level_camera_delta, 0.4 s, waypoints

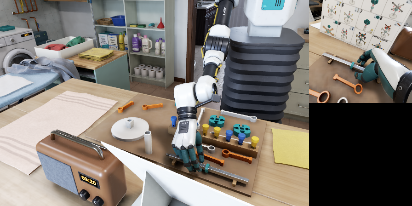R 118 517 530, 33 91 -25, -48 -6 -88, 32, tips 15 23 125, 24 71 125, 6 70 125, -10 40 66, -21 39 60. Base. Camera 553, -2 49 87, 100 4 0

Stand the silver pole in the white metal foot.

R500501500500500500498t500503500i500498500m500498500r500500499l500500499 B500500500
